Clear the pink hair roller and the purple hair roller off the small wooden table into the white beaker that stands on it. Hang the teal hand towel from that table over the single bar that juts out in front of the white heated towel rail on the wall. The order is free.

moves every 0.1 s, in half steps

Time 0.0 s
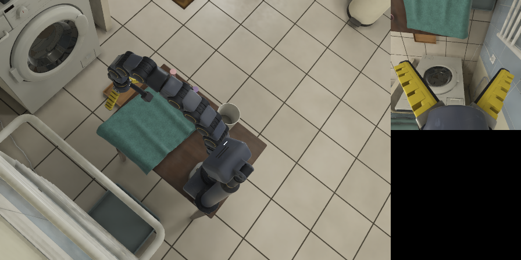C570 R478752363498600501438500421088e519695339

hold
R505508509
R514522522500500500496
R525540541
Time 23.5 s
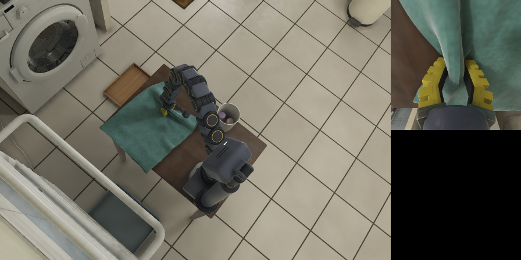C570 R518853393498600501431500428014e523754387

hold
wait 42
R500506500500500500494
R500506500500500500494
R500504500500500500494
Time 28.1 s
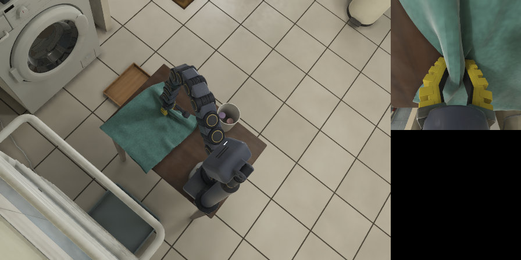C570 R517853393498600502431500428010e523754387

R501506498
hold
hold
hold
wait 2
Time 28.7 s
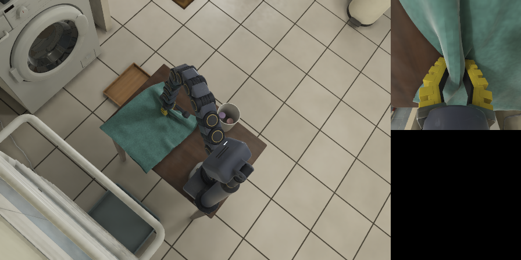C570 R517853393498600502431500428010e523754387

R501484498
R500460496498500499500
R494430495494500504500
R489408490489500510500
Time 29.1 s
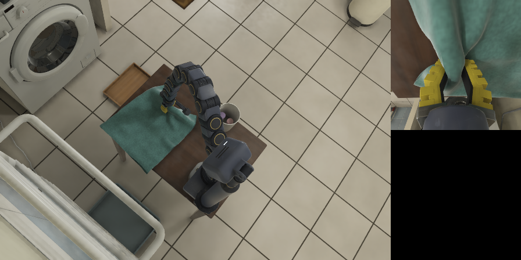C570 R517841392496600499431496428009e526746385

R486398487485498513500
R487398485482498514500
R488398479482498516490
R486398473482498516500e565442475
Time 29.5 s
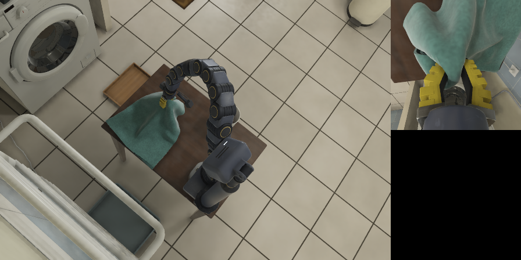C570 R514819387485598486433480429006e540730380

R484400468482498514500e558448472
R484400468482498514500
R483400465483498516500
R482402463483498516500
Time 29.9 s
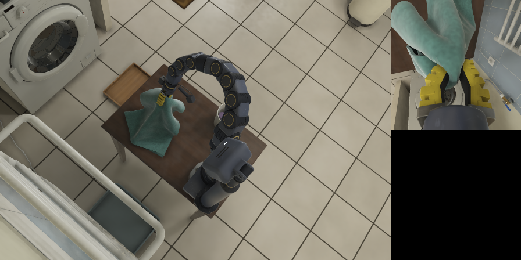C570 R510797380474593475437464431005e551719373

R484402464482498514500
R484404464482498514500
R483402465483498516500
R482404463482496516500
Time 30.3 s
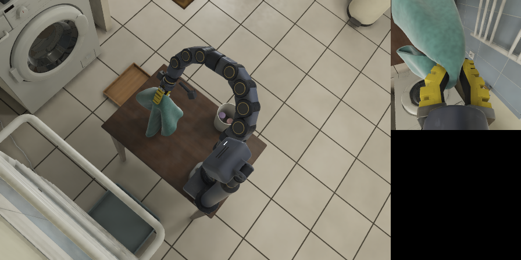C570 R507775372465586463443449436005e558711367

R483406461482498514500
R482406458482498514500
R481406456482498514500
R482408454482498514500
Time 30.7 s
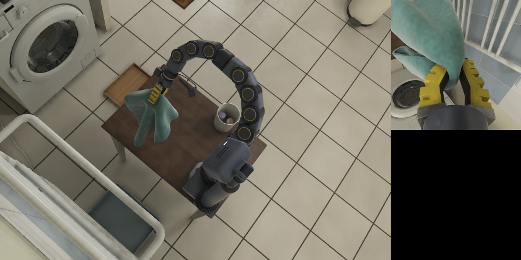C570 R503754362457577452450436442005e562705362

R480408453483498516500
R479412450482498516500
R479412452482498516500
R479414450484498515500
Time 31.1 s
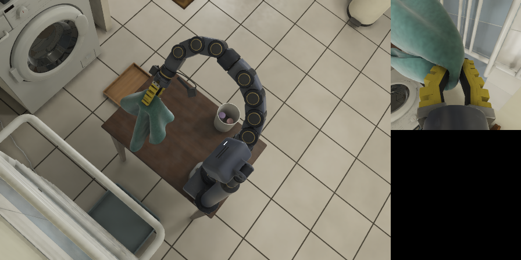C570 R498734351450564442459424451005e564701358

R477414447484498515500
R477416447482498516500
R476414449482498516500
R476414449484498515500
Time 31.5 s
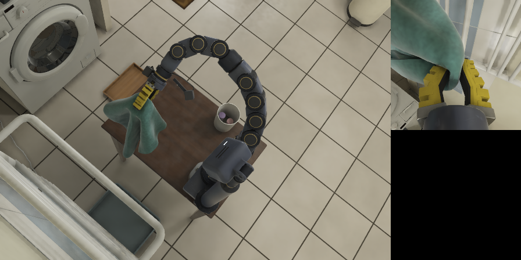C570 R493715340445551434468414460005e563697354

R477414447484498515500
R479420450484500515500
R483436461485500513500
R489456472489498508500
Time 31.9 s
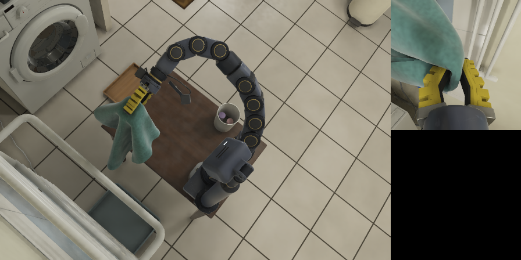C570 R488700330441539429476408469005e561693350

R496478485496498505500
R500494496
hold
hold
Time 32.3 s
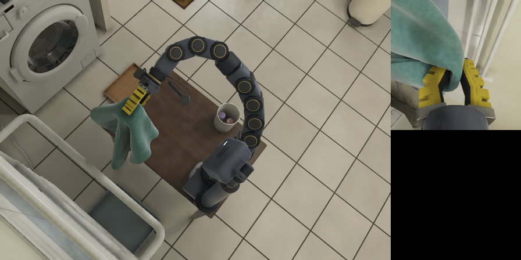C570 R488698329441538429477407470005e560693350

hold
hold
R500500500499500502500
hold
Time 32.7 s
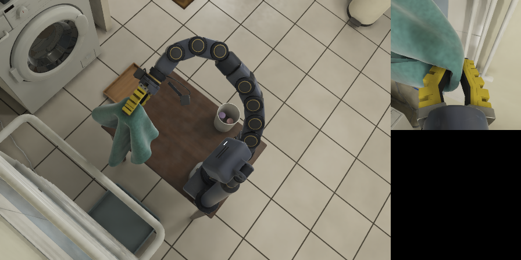C570 R488698329441537429478407470005e560693350

R494486493497500501500
R487468485496500503500
R479446474493500506500
R471426464489500508500
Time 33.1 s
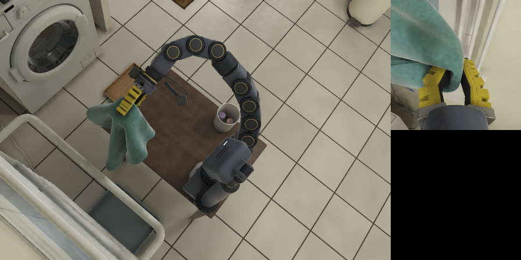C570 R485689325440533427480406473005e557691348

R466414459489500508500
R465414457489500508500
R461416451489500510500
R454424443489502510500
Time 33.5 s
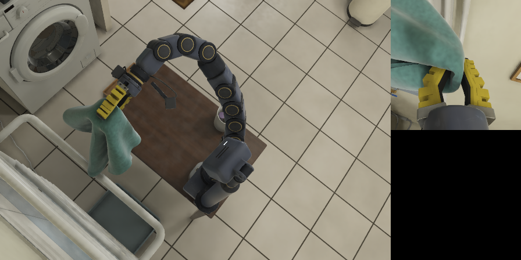C570 R476670314438524425486403480005e546686343

R448442437490502506500
R444460431
R441478428
R440492425
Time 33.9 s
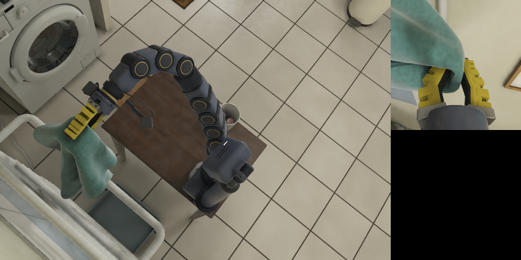C570 R464663299438522425487402483005e530685335

R440506425
R442518430
R456540448502500501500
R476564471505500498500
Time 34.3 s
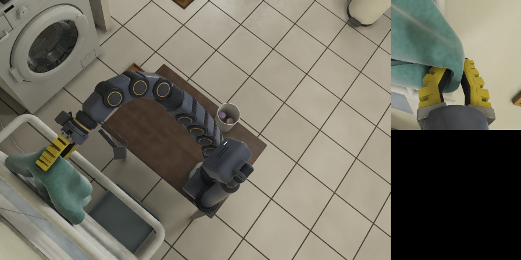C570 R453669285438522425487403482005e522687326

R491582487507500494500
R497596496508500493500
R503600504510500494500e530510512
R505604504510500494500e521516517
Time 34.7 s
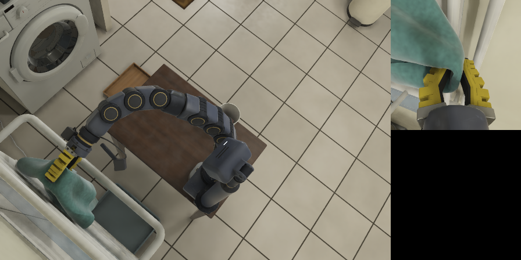C570 R453690285439530427482405475005e529688326

R507600508510500494500
R515596520511500492500
R530578539511500492500
R545552559511500492500
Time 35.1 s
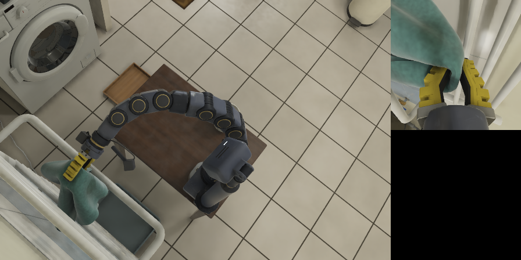C570 R458710291441539429477408468005e534691331

R555532571511500492500
R559526572510500494500
R556532569508500493500
R550544566509500491500
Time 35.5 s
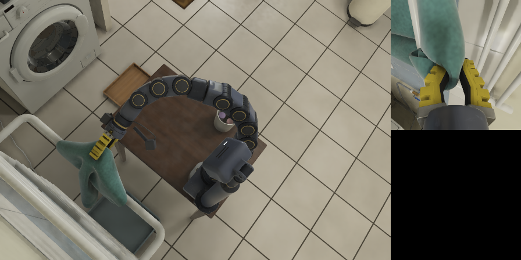C570 R470717307443547432472412463005e545692338

R549554561511500492500
R543562554510500494500
R534572545508500493500
R521580530508500493500
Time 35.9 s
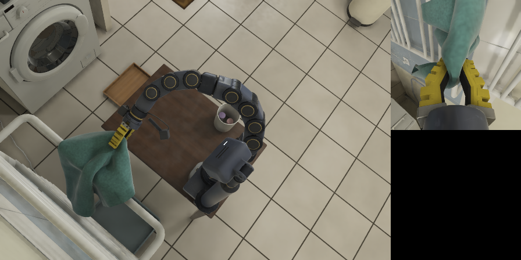C570 R479732317446554436467416457005e553696344

R510584516508500493500
R501586503508498493500
R494582495510500494500
R490574484507500494500
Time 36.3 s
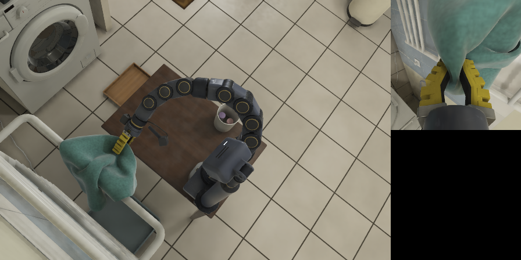C570 R478750317449561439463420452004e550702347

R486562482507500494500
R487550481507500494500
R489534486
R494516495
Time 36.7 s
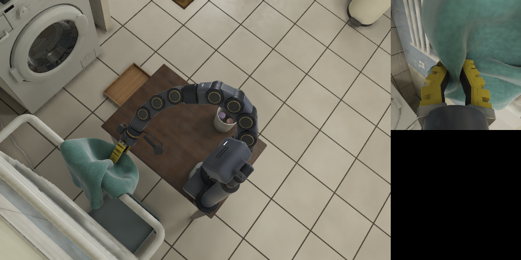C570 R476760314451564441461423449004e544705347

hold
hold
hold
hold
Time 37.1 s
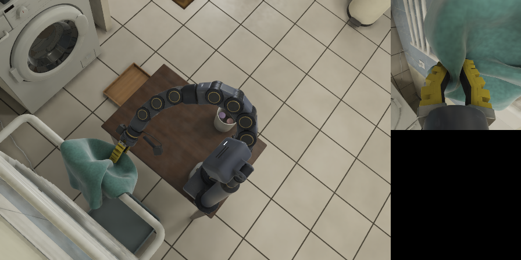C570 R476760314450564441461423449004e543705347

hold
hold
R501500498500500500540
R501500498500500500540
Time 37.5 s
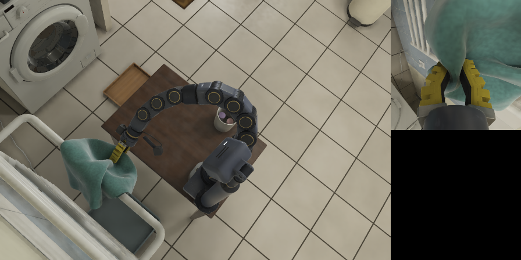C570 R476760314450564441461423449004e543705347

R500498500500500500540
R500498500500500500540
R500500500500500500540
R500500500500500500540
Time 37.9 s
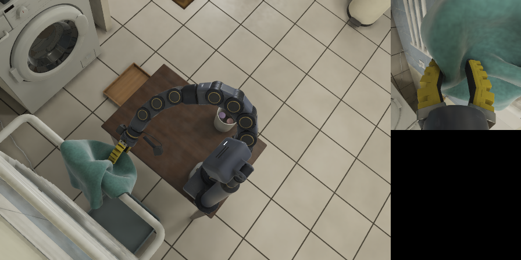C570 R476760314451564441461423449041e544705347

R500500500500500500538
hold
hold
hold
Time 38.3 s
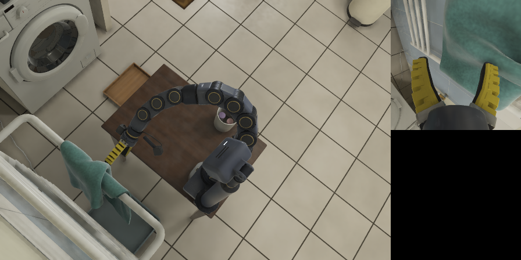C570 R476760314451564441461423449067e544705347

R501498503
R506490512
R509478522500500500510
R516462536
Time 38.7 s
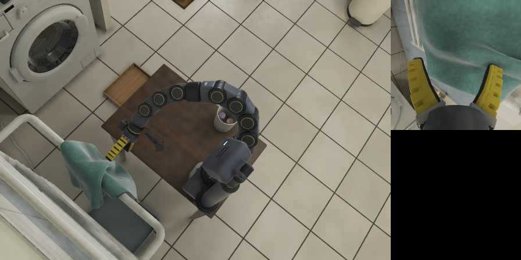C570 R478756317451564441461423449077e545704347

R522450546500500500511
R525448550
R524452547500500500503
R519464535
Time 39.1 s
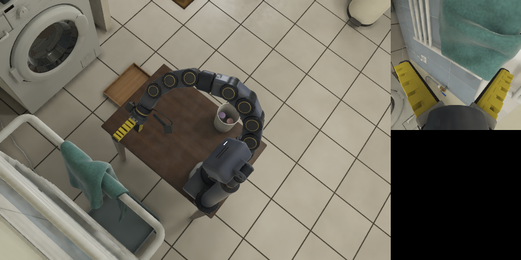C570 R483745328450564442461423449088e553700348

R512478521
R504488511
R501498503
hold
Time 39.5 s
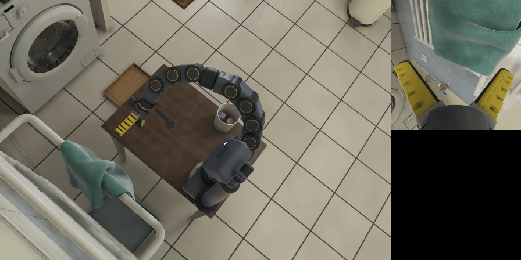C570 R484743330450564441461423449088e554699349

hold
hold
hold
hold
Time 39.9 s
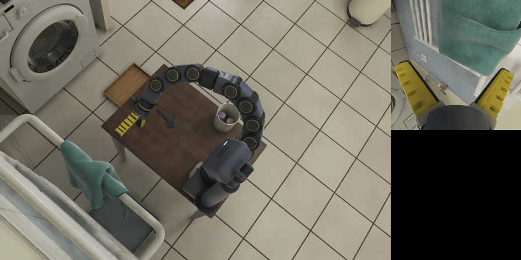C570 R484743330450564441461423449088e554699349

hold
hold
hold
hold
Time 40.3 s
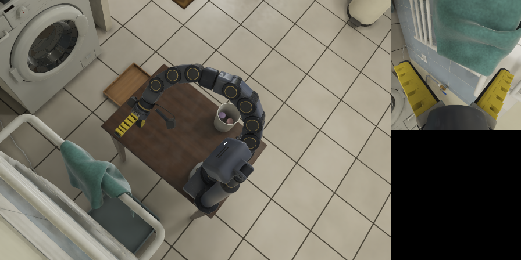C570 R484743330450564441461423449088e554699349

hold
hold
hold
hold
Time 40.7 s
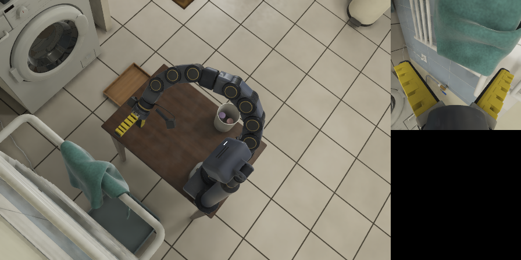C570 R484743330450564441461423449088e554699349

hold
hold
hold
hold
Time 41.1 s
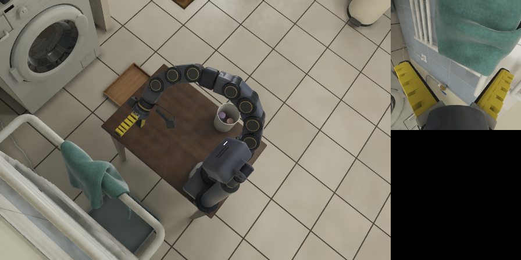C570 R484743330450564441461423449088e554699349

hold
hold
hold
hold
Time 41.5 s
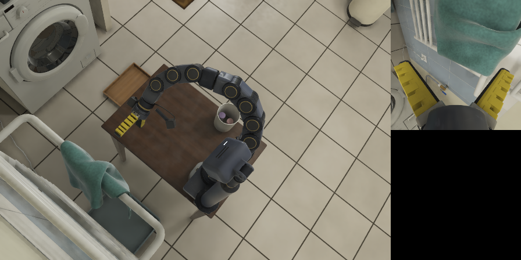C570 R484743330450564441461423449088e554699349

hold
hold
hold
hold
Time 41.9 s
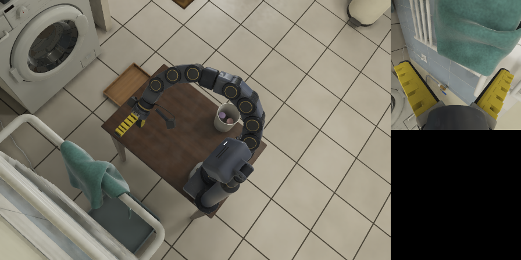C570 R484743330450564441461423449088e554699349

hold
hold
hold
hold
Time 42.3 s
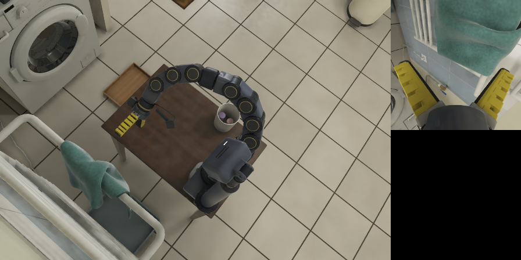C570 R484743330450564441461423449088e554699349

done
